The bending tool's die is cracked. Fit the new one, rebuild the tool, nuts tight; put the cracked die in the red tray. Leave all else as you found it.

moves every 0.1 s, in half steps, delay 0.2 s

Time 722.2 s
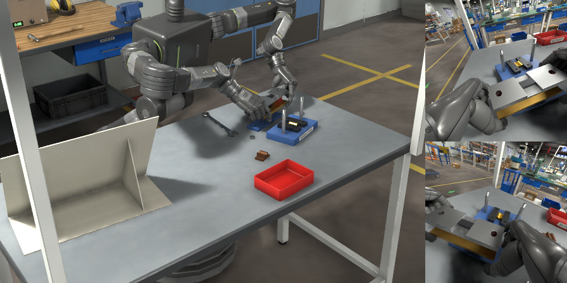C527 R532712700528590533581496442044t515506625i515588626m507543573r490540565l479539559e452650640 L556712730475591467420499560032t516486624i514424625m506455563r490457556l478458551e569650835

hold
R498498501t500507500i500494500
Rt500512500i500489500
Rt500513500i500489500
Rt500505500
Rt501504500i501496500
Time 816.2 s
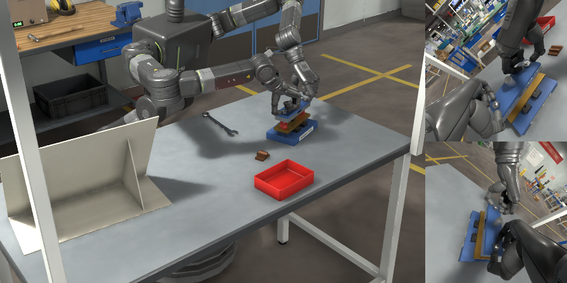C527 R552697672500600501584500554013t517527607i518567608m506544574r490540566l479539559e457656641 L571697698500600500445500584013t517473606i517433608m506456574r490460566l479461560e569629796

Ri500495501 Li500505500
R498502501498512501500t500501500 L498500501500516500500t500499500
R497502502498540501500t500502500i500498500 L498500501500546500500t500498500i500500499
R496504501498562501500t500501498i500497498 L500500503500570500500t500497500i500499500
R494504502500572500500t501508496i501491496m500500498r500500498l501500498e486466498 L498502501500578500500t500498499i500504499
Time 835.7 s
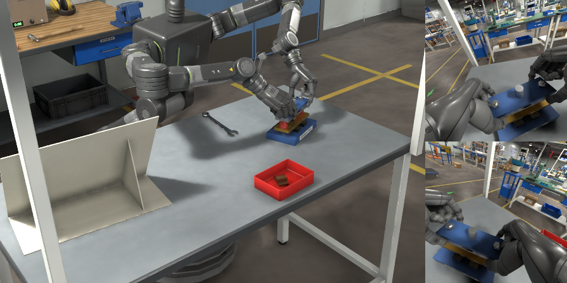C527 R552698673525591532583496445030t515516624i515578625m507544574r490540566l478539559e448649638 L569699698480592466417503556027t515483624i515425625m506457572r490460564l478461558e570631804

Rt501507499i501493499m499499500r500500501l501500501 Lt500493499i500508499r500500497
Rt501510499i501490499m500500497r500500497l501501498 Lt500495499i501507499m500500497l501500497
Rt501508499i501492499m500500497r500500497l501501497 L496496501499500498500t500496500i501504500m500500497r500500497l501500498
R499494506500498500500t500505499i500495499m500500497r500500497 Lt501497500
Rm500500497r500501498l501500498 L496498498500500500500t501498500m500500499r499499499
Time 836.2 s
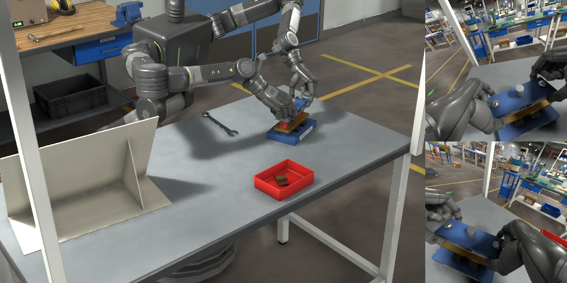C527 R551698673525592531583496445026t515518624i515575625m507544571r490540563l478540557e448649638 L569698699481592466417503555028t515483624i515424625m507456571r490460563l479460556e570631804

Rt501502500i501497500 Li501504500m500500501r499500501l500500501
Ri501498500m500499500r500501500l501500500 Li500503499
R500500503t501508500i501491500 L498500501t500495500i500506499
R503500498500504500500i501492499m500500499r499501499l500500499 L508500497500504500500t500496500i500504500
R510500493500506500500m500500498r499501498e511494504 L517496490500508500500t500494499i501508499m500500499r500499499l501500499
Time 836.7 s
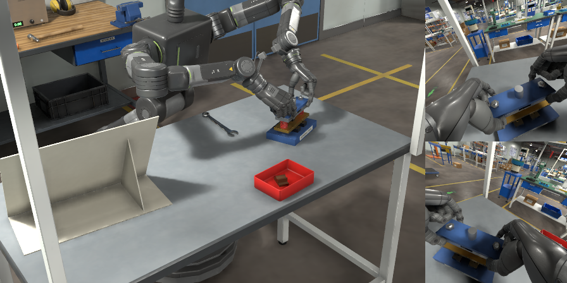C527 R551697673525592532584496445029t515516624i515578625m507544569r491541561l478540555e448648638 L569698698481592466417503555030t515484624i515422626m506456570r490460562l478460557e570631804

R519500488500510500500m500500498 L527496480500510500500m500500498r500499498l501500498
R526498481500510500500t501509499i500495500 L537494472499510498500t501492499
R534498475500508500500i500498500 L544496469t501487499
R540500467t503515499i500499500 L549500465t503477499i501504499m500500499r500500499l501499499e499504468
R544502462499504498500t505521498i501495499m500501499r500500499l501501499 L552506463498500501500t503466497i501512498m500500498r500499498l501499499e500506473
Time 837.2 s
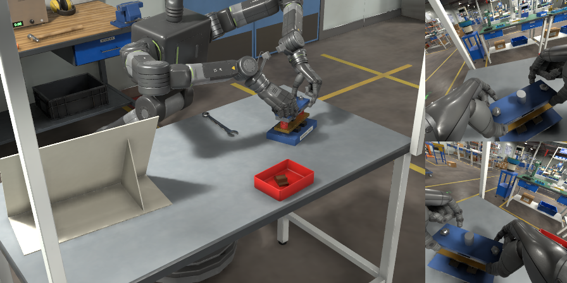C527 R554697671526592530580497441034t511508624i515570625m507544567r490542560l478540554e450648639 L573698695478592468421503561040t512498624i515430624m507456568r490459561l478460555e570632802

R542504463t504520498i501494499m500501498r500501498 L548504464t504462494i502518495m500500497r500499498l501499498e501510474
R537504470t503515499i500497500m500500497r500501497l500501498 L538502471t504469495i501513497m500500497r500499497l500499498e502514473
R530512477t502512500i501500500m500500498 L526514478t504476497i501507498m500500497e500512477
R522516483t501506500i500506500m500500501r500499501l501500501 L514516479500502500500t502486499i501500500m500500497r500499497l500499498
Rm500500505r500498504l502499504 Lt502494500i500491501m500499498
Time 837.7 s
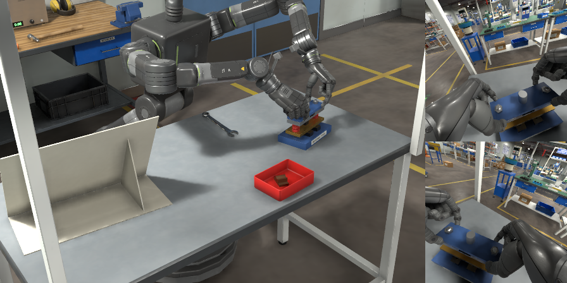C527 R563695664527592530579496439030t514511624i515569625m507544564r490543557l477541552e456647641 L583696688478592467421503561028t514487624i515433624m507456565r490458558l478459553e570632796

Rt501514500i499502500m500499506r500498505 Li499491502m500500503r500501502l501501502
Rt501520499i500494499m500499503 Lt502489500i499496501m500501506r500502505l502502504
Rt502529498i501486498m500500499r500501500l501500500 Lt502484500i500505500r500502505l501502504
Rt503536495i503480495m500500497r500501498l500500498 Lt502478499i501511498m500500502r499500502l501500501
Rt503533495i502487496m500500497r500500497 Lt503475498i502512497m500499498r499499498l500499498
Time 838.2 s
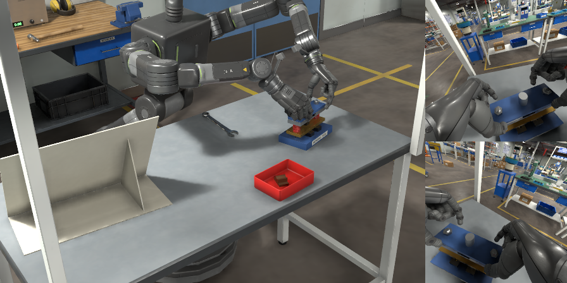C527 R564695664527592530579497439034t514507624i515570624m507543569r490540562l479540556e457648642 L584696687477592468422502562036t513492623i515426625m507456568r491459560l478460554e570633794

Rt502528496i501494499m500500497r499500497l500501498 Lt502493501i499493501m499500506r500501505l501501504
Rt500525497i500499500l501501498 Lt502493501m499500506r500501505l501501505
Rt500524498i500500501m499500497r500501498 Li499492501m500500505r500501505
Rt500521498i500501501r500501498l500501498 Lt503490500
Rt501519499i500502501m500501498 Lt502489500m500500501
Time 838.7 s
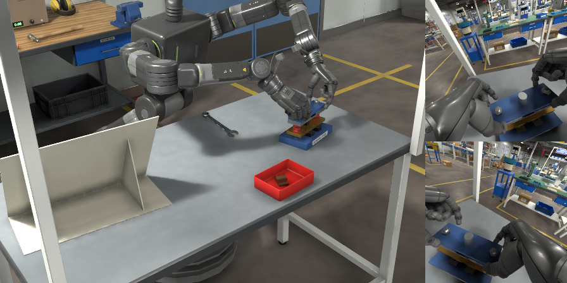C527 R564696663527592529579496438031t515508624i516565623m507544565r490541558l478541553e457648642 L584696687477592468422502562037t513492624i515425626m506456573r490460565l479461559e570633794

Rt501517499i500503500r500501499
Rt501515500i500504501m500500501r500501500l501499501
Rm500500502r500500502
Rt501516499i500501500
Rt501518499i500497499r499500501
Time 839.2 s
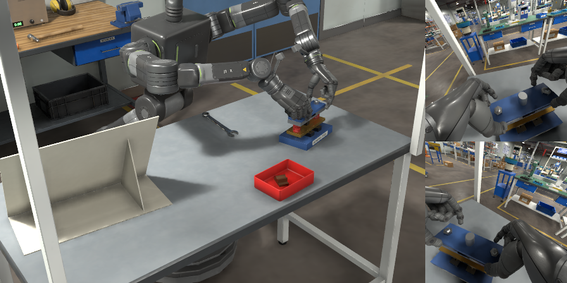C527 R564695663527592530579497439034t514508624i516570625m506545564r490543557l478541552e457648642 L584696687477592468422502562037t513492624i515423625m506456574r490460566l479461559e570633794

Rt501520499i500496499m500500499r499500499
Rt501521499i500496499r500501498l501501499
Rt501520499i500498500m500500498r500501498
Rt501519499i500499500
Rt501518499i500500501l500500499
Rt501517499i500501500
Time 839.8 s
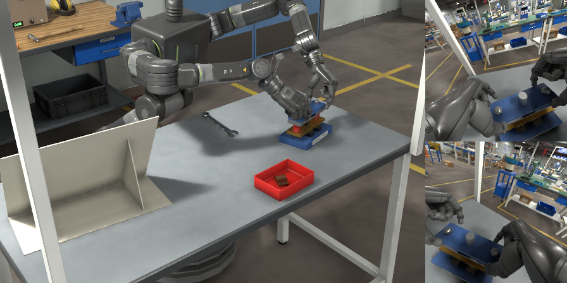C527 R564696664527592530579497439032t514509624i516567624m507545563r490543556l478542551e457648642 L584696687477592468422502562037t513492624i515423625m506456574r490460566l479461559e570633794

Rt501515499i500502500m500500501l501500500
Rt501514500i500504500m500500502r500499501l501499502
Rt501509501i499508501m500499509r500497508l502498507
Rt501510501m500499507r500498507l501498506
Rt501511500m500500506r500499506l501499505
Ri500501500m500500504r500500504l501500503
hold
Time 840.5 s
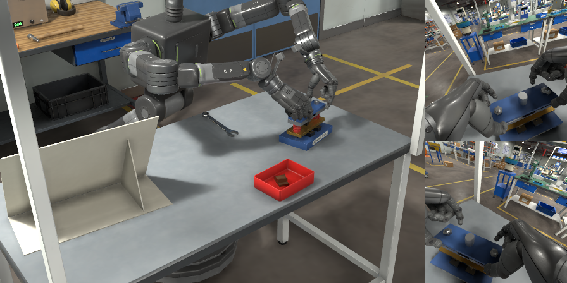C527 R564695663527592530579497439038t514506624i515575625m507544570r490540563l478539557e457648642 L584696687477592468422502562037t513492624i515423625m506456574r490460566l479461559e570633794

Rr500500501
hold
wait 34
R494508502500504500500t501506501i500507500 L497508502500500497500t502496501i500494500
R483500508t501502501i500510500 L490502513500502497500t502500501i500490500
R483498510t501500501 L490498513i500492500
